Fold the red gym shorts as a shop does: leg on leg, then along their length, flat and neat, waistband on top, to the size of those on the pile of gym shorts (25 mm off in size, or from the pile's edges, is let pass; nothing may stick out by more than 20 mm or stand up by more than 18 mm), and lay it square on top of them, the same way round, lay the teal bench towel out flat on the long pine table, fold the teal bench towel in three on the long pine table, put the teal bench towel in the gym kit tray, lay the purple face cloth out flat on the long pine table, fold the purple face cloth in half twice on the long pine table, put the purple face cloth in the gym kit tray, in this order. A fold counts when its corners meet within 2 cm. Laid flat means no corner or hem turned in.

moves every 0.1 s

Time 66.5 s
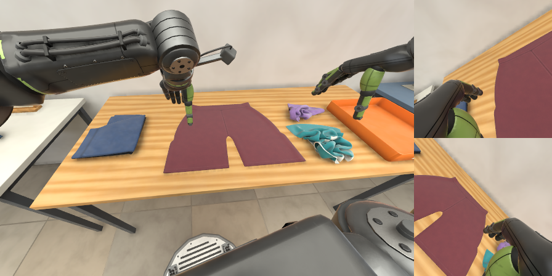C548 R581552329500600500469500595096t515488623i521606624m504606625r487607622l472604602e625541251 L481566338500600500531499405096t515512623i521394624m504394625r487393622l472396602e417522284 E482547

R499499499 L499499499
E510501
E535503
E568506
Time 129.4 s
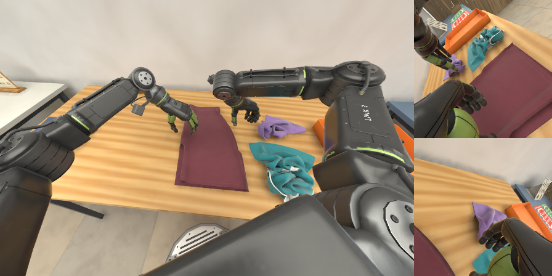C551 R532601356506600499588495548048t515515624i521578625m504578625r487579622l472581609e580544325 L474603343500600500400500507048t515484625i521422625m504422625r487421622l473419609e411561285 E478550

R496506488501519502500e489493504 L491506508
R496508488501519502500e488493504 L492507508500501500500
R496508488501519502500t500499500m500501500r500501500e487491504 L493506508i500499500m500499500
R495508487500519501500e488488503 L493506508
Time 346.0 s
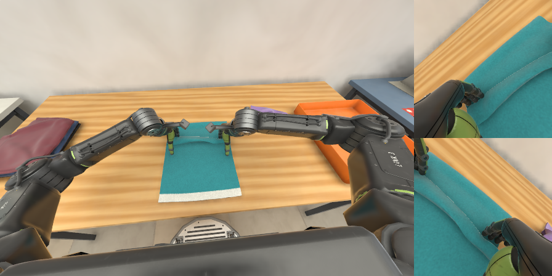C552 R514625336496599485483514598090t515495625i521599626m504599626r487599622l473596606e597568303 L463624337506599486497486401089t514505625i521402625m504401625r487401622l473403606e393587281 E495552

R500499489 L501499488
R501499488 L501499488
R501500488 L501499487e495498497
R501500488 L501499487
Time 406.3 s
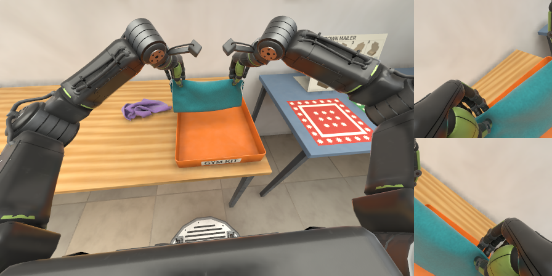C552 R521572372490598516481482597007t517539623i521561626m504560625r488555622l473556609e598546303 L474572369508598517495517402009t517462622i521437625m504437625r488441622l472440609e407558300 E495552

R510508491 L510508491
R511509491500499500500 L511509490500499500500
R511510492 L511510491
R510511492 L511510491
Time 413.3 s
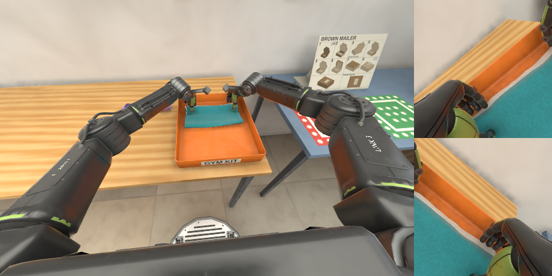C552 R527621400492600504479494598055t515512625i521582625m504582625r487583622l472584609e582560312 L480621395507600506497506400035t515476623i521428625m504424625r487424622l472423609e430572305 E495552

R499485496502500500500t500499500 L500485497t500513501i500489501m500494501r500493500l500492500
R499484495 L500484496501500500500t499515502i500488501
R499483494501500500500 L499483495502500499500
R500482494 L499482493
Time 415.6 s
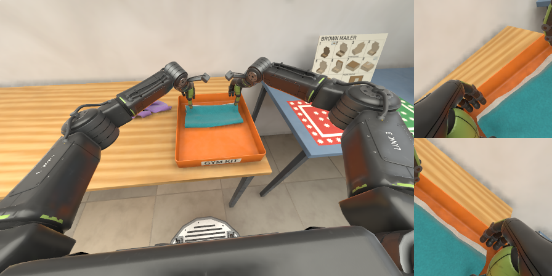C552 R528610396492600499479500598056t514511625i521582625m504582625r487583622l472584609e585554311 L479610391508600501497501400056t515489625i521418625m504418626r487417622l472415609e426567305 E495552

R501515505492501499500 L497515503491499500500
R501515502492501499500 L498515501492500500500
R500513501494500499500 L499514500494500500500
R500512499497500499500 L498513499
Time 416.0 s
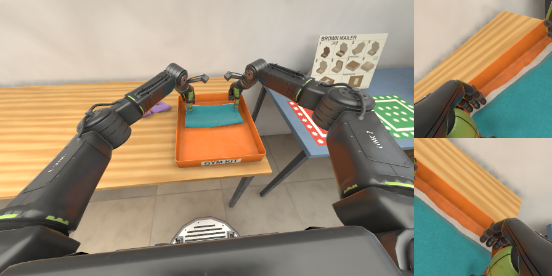C552 R529616397494599487480511597056t514511625i521582625m504582625r487583622l472585609e577557314 L479617392508599489498489401056t515489625i521418625m504418626r487417622l472415609e433567307 E495552

R499512498 L499512498
R500511498 L499511497500500500500
R499510498 L500510497
R500509498 L500508497
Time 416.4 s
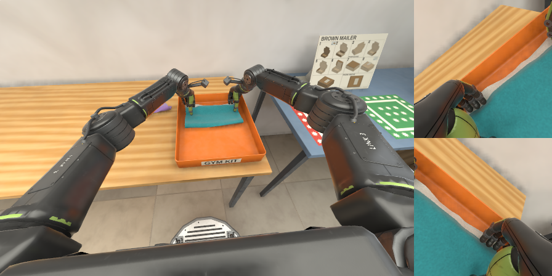C552 R529622397494599486480512597056t514511625i521582625m504582625r487583622l472584609e576560314 L479622391508599488498488401056t515489625i521418625m504418626r487417622l472415609e434569306 E495552

R499507497e498501500 L499508497
R500505496 L499506497
R500504496i500500501 L499505496
Rm500500501
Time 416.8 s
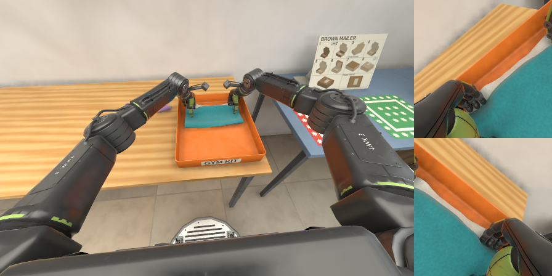C552 R529625396494599487480512597057t514511625i521582625m504582625r487583622l472584609e577560314 L479624391508599489498489401057t515489625i521418625m504417625r488417622l472415609e434571306 E495552

Rm500500501
hold
hold
R499501500i500501500 L498503499
R499501502 L498503500
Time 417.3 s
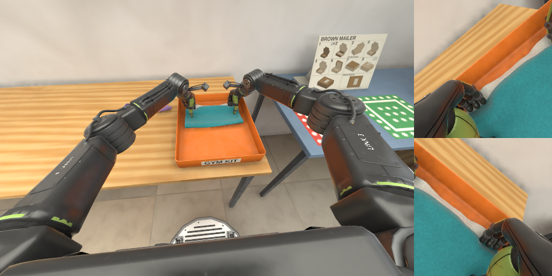C552 R529625397494599487480511597056t514511625i521582626m504582625r488583622l472584609e577561314 L479624392508599489498489401056t515489625i521418625m504418625r488417622l472415609e434571306 E495552

R499501502m500501500 L498503501
R499500501 L498502501
R499498500 L498500500m500499500
R499495500i500501499 L498497499
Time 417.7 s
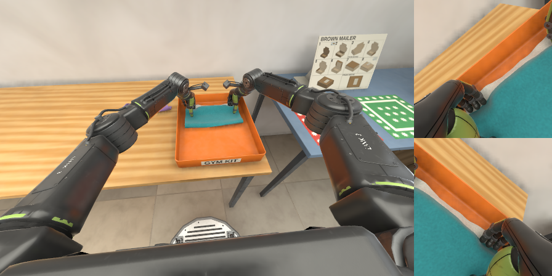C552 R529625398494599487480512597056t514511625i521582626m504581625r488583622l472584609e575561315 L479624392508599488498489401055t515489625i521419625m504419625r488418621l472415609e436571306 E495552

R498490499m500503500 L499493499m500498501
R498486499 L499488498m500498501r500498500
R499483498m500501500 L500484498i500499500m500498501r500499500
R498482497i500500501m500499500 L500483498
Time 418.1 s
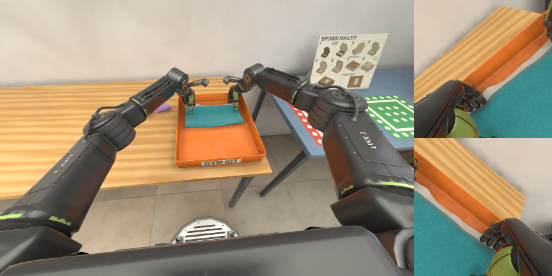C552 R529619397494599487480512597058t514511625i521583625m504584625r488583622l472584609e576559314 L479620392508599488498488401057t515489625i521417625m504417626r488417622l472415609e435569306 E495552

R498482497 L500482496m500500499
R499481495 L498481495
R499479493i500499500 L496479493e490491500
R500478490 L495478490e486491499
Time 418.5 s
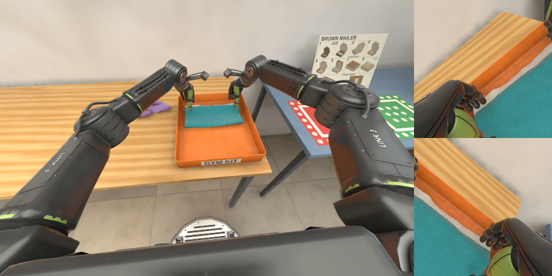C552 R529612395494599487480512597057t514511625i521583626m504583625r488583622l472585609e578555313 L478612390508599488498488401057t515489625i521417625m504417625r488417622l472415609e432566307 E495552

R499476488 L495475487e485491499
R500477488 L495476487e486492498
R499484492 L497484491e493495499
Le499496500
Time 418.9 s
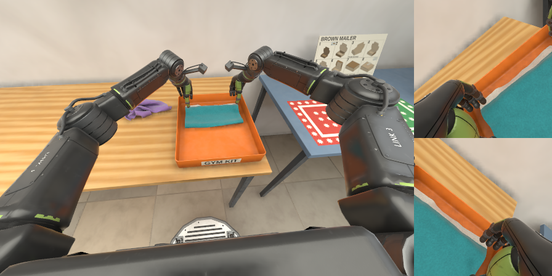C552 R529604392494599487480512597057t514511625i521582626m504583625r488583622l472585609e583551312 L477604386508599488498488401057t515489625i521417625m504417625r488417622l472415609e425563306 E495552

hold
hold
hold
hold
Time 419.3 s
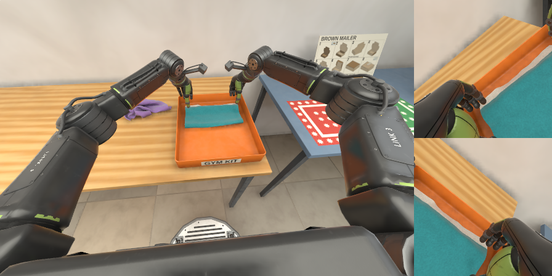C552 R529604392494599487480512597057t514511625i521582626m504583625r488583622l472585609e582550312 L477604386508599488498488401057t515489625i521417625m504417625r488417622l472415609e425562306 E495552

R510496501501496502500 L488497503502504498500
R521494505502492504500 L476495509503508496500
R529493508504489506500 L468495512504511495500
R531492508504487506500 L465495513505512494500
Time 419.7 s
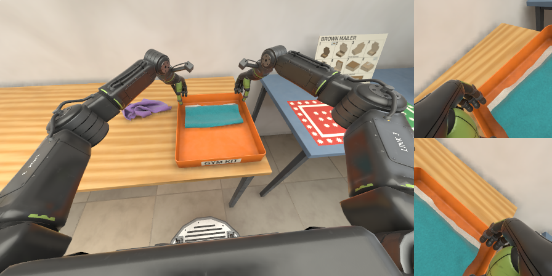C552 R538602395489599489467507594057t515511625i521582626m504583625r488583622l472585609e587553310 L467603390512599491485493401057t515489625i521417625m504417625r488417622l472415609e420563305 E495552

R534492509504487506500 L462494514505513494500
R533492509504487507500 L463494514505513494500
R531492508504488506500 L467495512505512494500
R525494506504490504500 L473496509504510496500
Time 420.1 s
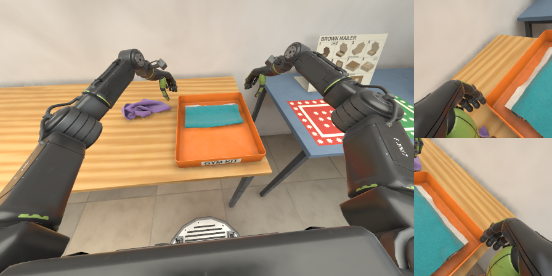C552 R551599400482598492450498587057t515511625i521582626m504583625r488583622l472585609e589556309 L453601397520598495467502406057t515489625i521417625m504417625r488417622l472415609e416563303 E495552

R513496502502494503500 L484497504503506498500
R504498499501498501500 L495498500
R499498498
hold
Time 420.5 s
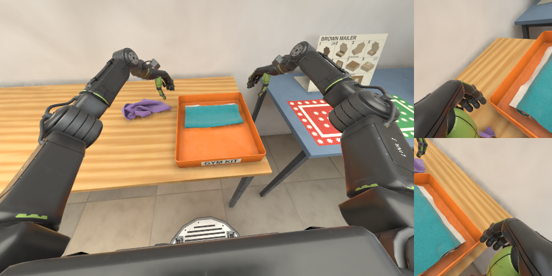C552 R554599400480598492447496585057t515511625i521582626m504583625r488583622l472585609e588557309 L450600398521598496464504407057t515489625i521417625m504417625r488417622l472415609e417563304 E495552

R498498497 L501499497
R492499493499502498500e504494499 L508499492499498501500
R486499487498504497500e511493494 L517499485498496502500
R482498482498505497500e513497493 L522498480497494503500
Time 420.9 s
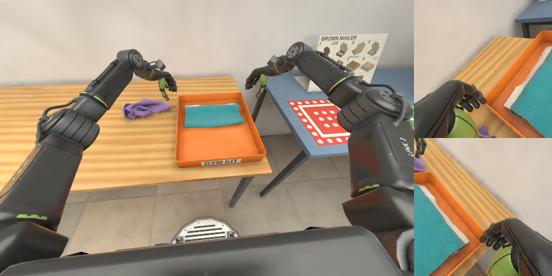C552 R550599397483598491450499587057t515511625i521582626m504583625r488583622l472585609e591555308 L455601394519598495468501405057t515489625i521417625m504417625r488417622l472415609e414564302 E495552

R480500480497506497500e510498494 L524498479497493503500
R479501480497507496500e507494496 L526499479497493503500
R479501481497507496500 L526501478496493504500
R479501480496508495500 L526501478495493504500
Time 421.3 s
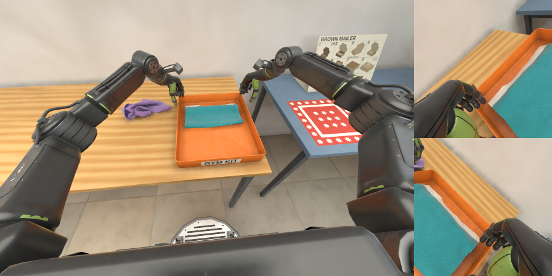C552 R541600389488599489460506591057t515511625i521582626m504583625r488583622l472585609e595553305 L466601385514599491478494403057t515489625i521417625m504417625r488417622l472415609e412565302 E495552

R480501480496508495500 L525499478496492504500
R481502481496508495500 L523500479496492504500
R484504481496509495500 L520501480495492504500
R487504483496509495500 L517502481495491504500e511495505
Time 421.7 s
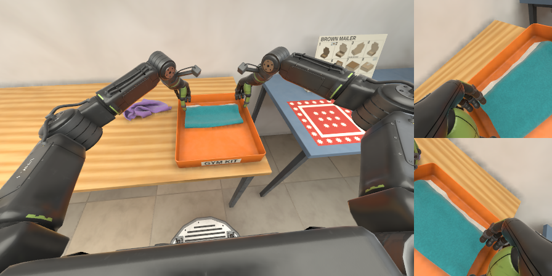C552 R535602381494599484473513595057t515511625i521582626m504583625r488583622l472585609e595550305 L476602376509599486491487401057t515489625i521417625m504417625r488417622l472415609e416565303 E495552

R491505484496508495500 L513503482495491504500e509494504
R494508485497505496500 L508507483497495503500
R496512486499502498500e501499499 L506511485
R497519487 L503519487499500501500
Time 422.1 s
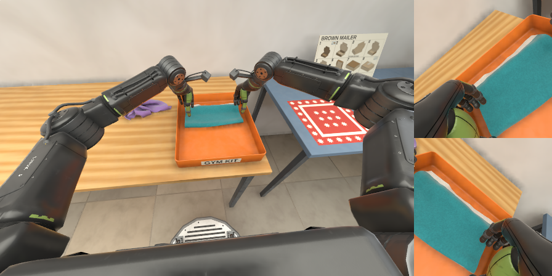C552 R533605375497598482480517596057t515511625i521582626m504583625r488583622l472585609e594548306 L479605370507598483498483401057t515489625i521417625m504417625r488417622l472415609e417563304 E495552

R498523488 L502524487
R499524490 L502524489500500500500
R500524491 L502524490
R499519492 L501519491
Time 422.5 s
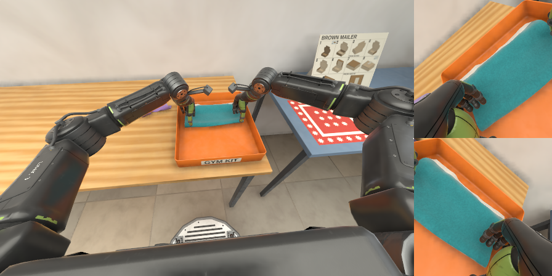C552 R532616371497598482480517596057t515511625i521582626m504583625r488583622l472585609e596552304 L480616365506598483498483402057t515489625i521417625m504417625r488417622l472415609e415570302 E495552

R499514494 L500514491e497505496
R500510494 L500511492
R500508495 L500509493
R500509495 L499508494
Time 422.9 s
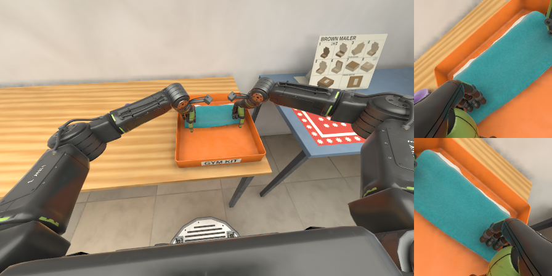C552 R532622369497598482479517596057t515511625i521582626m504583625r488583622l472585609e597555304 L481622363507598483498483402057t515489625i521417625m504417625r488417622l472415609e414574301 E495552

R500507496 L499506495
R500505497 L500505495
R499503497 L500503495
R499502498 L499502496i500501500m500501501
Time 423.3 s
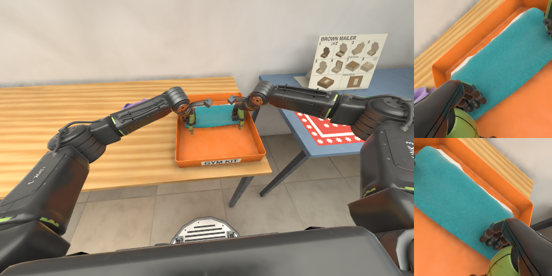C552 R532624368497598482479517596057t515511625i521583626m504583625r488583622l472585609e597556304 L481624361507598483498483401057t515489625i521417625m504417625r488417622l472415609e414575300 E495552

R499502498m500499500 L499502496
hold
R500501498 Lr500501500
Li500502500
Lm500501500
hold
R499501496 L500501496
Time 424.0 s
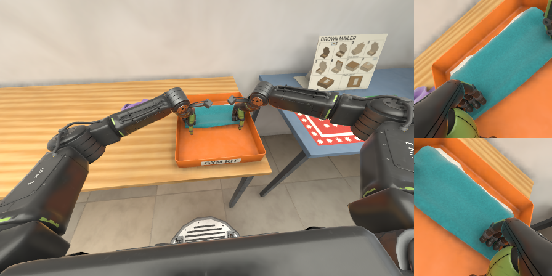C552 R532624368497598482479517596057t515511625i521582626m504583625r488583622l472585609e597556304 L481624361507598483498483401057t515489625i521417625m504417625r488417622l472415609e413575300 E495552

R500501494m500499500 L500501494m500501500
R500501492 L500501493i500502500
R500501492i500499499r500499500 L500500493
R500501492m500498500 L500500493
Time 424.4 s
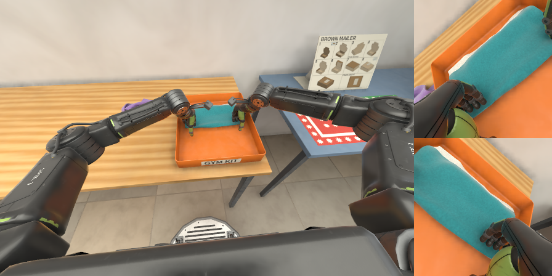C552 R533624367497598483479516596057t515511625i521583625m504583625r488583622l472585609e599556303 L481624359507598483498483401056t515489625i521419625m504418625r488417622l472415609e412576299 E495552

R500501491 L500500493
R500501491 L500499493
R500501491 L500499492i500499500
R500500491i500499501 L500499491
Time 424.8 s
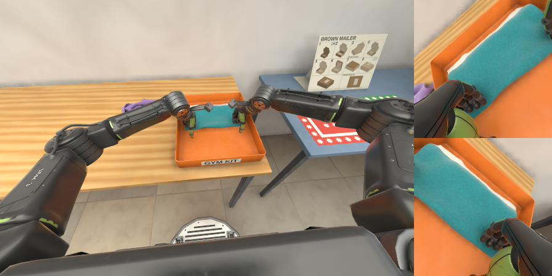C552 R533625364497598482479517596057t515511625i521583625m504582625r488583622l472585609e600556302 L481625356507598483498483402056t515489625i521419625m504418625r488417622l472415609e411576299 E495552

R500500491 L500499492
R500499490i500498501 L500499492
R500499490m500501500 L500499491m500499500
R500499490i500496500 L501499490
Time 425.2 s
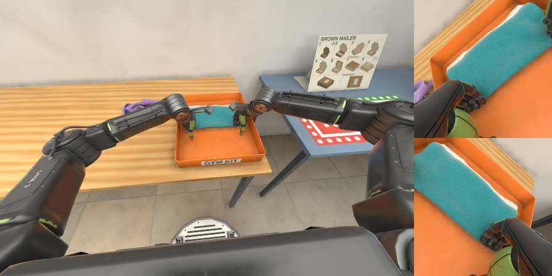C552 R533625360497598482479517596056t515511625i521582626m504581625r488583622l472585609e602556300 L481625352507598483498483402056t515489625i521418625m504418625r488417622l472415609e410577298 E495552

R500499490 L500499490
R500499490 L500499490
R500499491i500501500 L500499491
R500498494i500502500 L500499494
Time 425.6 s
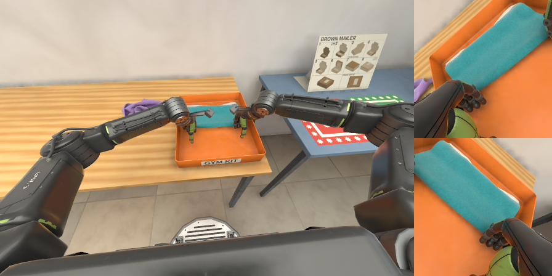C552 R534625356497598482480517596056t515511625i521580626m504582625r488583622l472585609e604557299 L482625349507598483498483402056t515489625i521418625m504417625r488417622l472415609e409578297 E495552

hold
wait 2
R499499499
hold
R499500499
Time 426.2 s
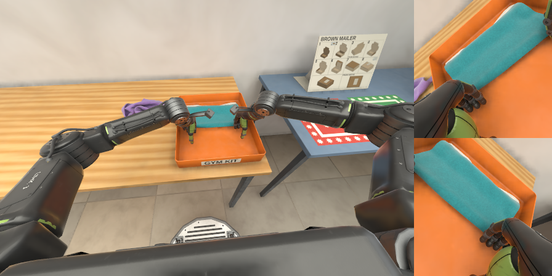C552 R534625356497598482479517596056t515511625i521582625m504582625r488583622l472585609e604557298 L482625348507598482498483402056t515489625i521418625m504417625r488417622l472415609e409578297 E495552

L500499499
hold
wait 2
R499494499501500500500t500501500 L499494500502500500500t500499500m500501500l500501500
R499490500502501500500t501500500l500499500 L499490500503500500500r500501500
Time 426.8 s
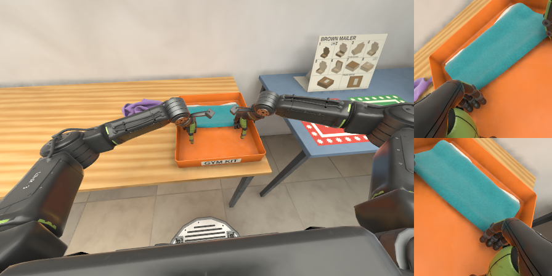C552 R533625356497598482479517596056t515511625i521582625m504582625r488583622l472585609e604557298 L482624348506598483498483401056t515489625i521418625m504417625r488417622l472415609e409578297 E495552

R500488501503501500500t501505500i500497500m500499500 L499488500503500500500t501495500i500503500m500502500
R500489501504501501500t501500500i500500499m500500501r500499500 L499489502503500500500t501500500i500501500m500501500l500501500
R500490502504501501500t500504500i500498500m500499500 L499490504504500500500t500496500i500503500m500502500e498492502
R499491503504501501500t500500499r500498500l500499500 L499491505505500500500t500499500i500501500m500501500r500501500l500501500e498494501
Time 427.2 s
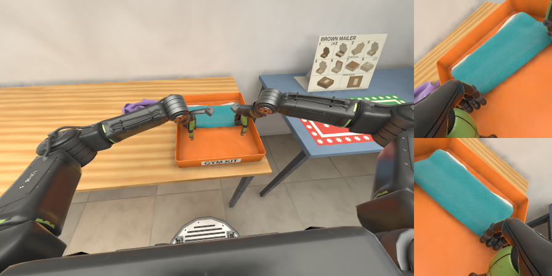C552 R534620357495599488481511597054t515513625i521581625m504582626r488582622l472583609e605555297 L482620350506599488498488401052t515487625i521420625m504419625r488418622l472417610e408575297 E495552

R499493505505500501500t500505499i500497500m500498499 L499493506505500499500t500499500
R499496507506500501500t499500500i500499500m500499500r500498500l500498500 L499496508506500499500r500503500l500502500
R498500510507501501500t500504500i500498500m500498500r500498500 L497500514507500500500t500495500i500503500m500502500r500502500
R497502515508501501500t500501500i500498500m500497500r500497500l500497500 L497503519508500500500t500498500i500502500m500503500r500503500l500503500
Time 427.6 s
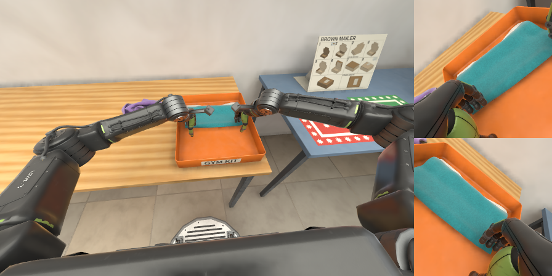C552 R533619361493600496481503598049t515515624i521579625m504580625r488580622l472582609e606556297 L481619355507600497498497400050t515485625i521421625m504420626r488420622l472418610e408575297 E495552

R496503518509501501500t500504500m500499500l500498500 L497504523509500500500t500495500i500503500m500502500
R497504519509501501500t500501500i500498500m500497500r500498500l500498500e494505505 L497505523509499500500t499500500m500503500r500502500l500502500
R498505514508501501500t500504500i500498500m500499500 L497506518509499500500t500496500i500503500m500501500r500502500
R498505509508500501500t500499500i501500500m500501500r500499500l500499500 L498506511508500500500t500501500i500501500m500501500
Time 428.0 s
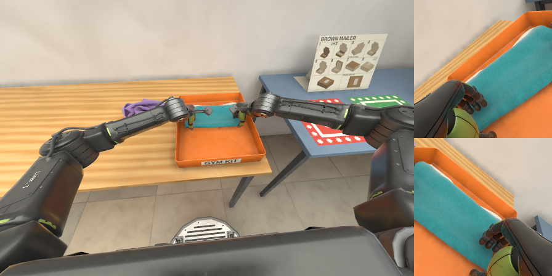C552 R532621369492599508483491598043t515519624i521576625m504577625r488577622l472579609e604559298 L481621365507599510499510400043t515482625i521424625m504423625r488423622l472421610e409578297 E495552

R498506504505500501500i500499500m500499500 L499505505
R499506502i500500501 L499505502502500499500i500499500
R500505501i499500500 L499506501
R500505500 L498506501
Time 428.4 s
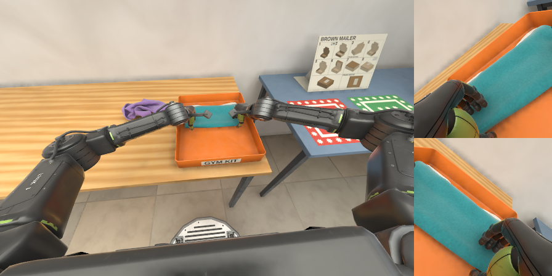C552 R532624371491599512483486598044t515518624i521576626m504576625r488577622l472579609e603561298 L480624367507599514498514401044t515482625i521424625m504423625r488423622l472421610e409580296 E495552

R499506500 L499505500500500500500
R499506499 L500505499
R499505499i501500500 L500505499
R500504499 L500504499
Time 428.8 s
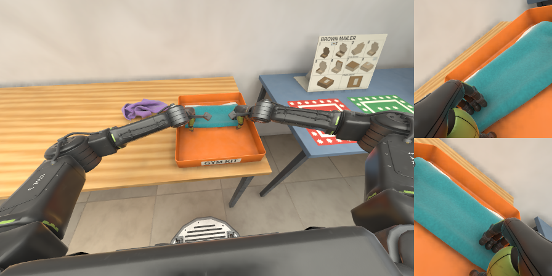C552 R532627371491599513483486598044t515517624i520576625m504576625r488577622l472579609e603563299 L480626367507599514498514401044t515482625i521424625m504423625r488423622l472421610e409581296 E495552

hold
Lm500501500
Rm500501501
hold
R499502499t500501500r500496500l500496500 Lt500498500i500501500r500504500l500505500
R499502499500500500500t500505500i500498500m500499500r500494500l500494500 L500501499500500500500t500494499i500503500m500502500r500506500l500506500
R499502500t500504500i500497500m500497500r500497500l500497500 L500501500t501489498i500505499m500503499
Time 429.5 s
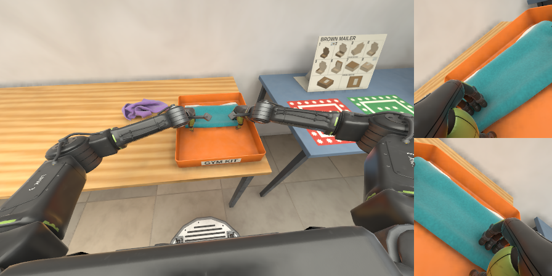C552 R531627372491599514483485597042t515518624i521575625m504575625r488574622l472576609e603563299 L480627368507599515499515401041t515481625i521425625m504424625r488426622l472425610e409581296 E495552

R500502500501500500500t500505500m500499500r500496500l500497500 L499502500501500500500t500498500i500503500m500503500r500501500l500500499
Rt500502500i500496500m500497500r500498500l500499500 Lt500497500i500503500m500502500r500503500l500502500
R500502499501500500500t500505499i500498500m500500501r500497500l500497500 L499501499501500500500t499502501m500503501r500501500l500501500
R499502500t501512498i500494499m500497500r500496500l500497500 L499501500501500500500t500496500m500501500r500503500l500503500
